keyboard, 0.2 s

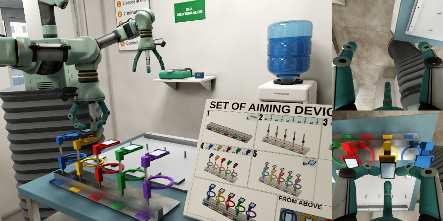R -245 238 874, -3 100 -6, -38 4 93, 34, tips 0 -26 133, 23 14 133, -19 11 131. L -92 100 1435, 0 100 0, 6 0 -100, 142, tips 0 82 147, 71 -41 147, -71 -41 147. Base. Camera 407, -1 21 98, 100 6 0

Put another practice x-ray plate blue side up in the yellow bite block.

R> s1 x15
